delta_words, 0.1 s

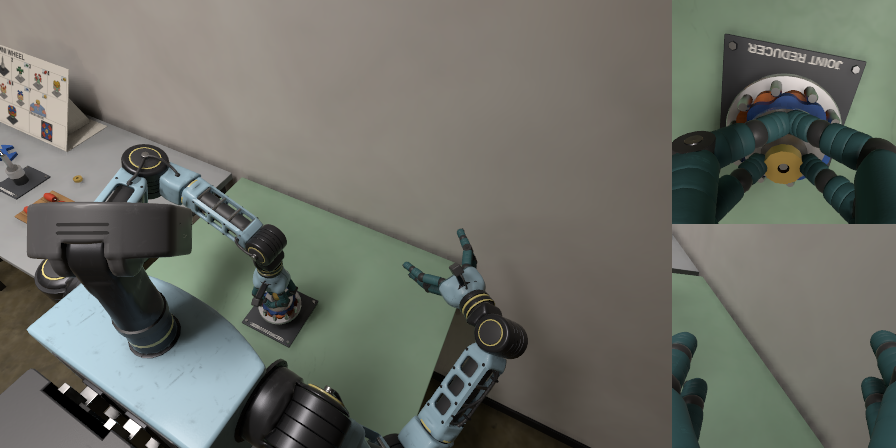R 236 683 524, -30 20 93, 83 -42 35, 112, tips 19 -66 131, 19 66 131, -19 66 131, -19 -66 131. L -128 899 542, 0 100 0, -95 0 30, 0, tips 19 7 126, 19 -3 124, -19 -19 131, -19 18 131. Base. Camera 997, 2 75 67, 100 -3 0

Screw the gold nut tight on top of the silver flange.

R right 0 tipaway 0t500500500i500500500m500500500r500500500 L right 1 up 1 away 1 ccw 2t500489494i500518488m500537477r500463477 B500500500
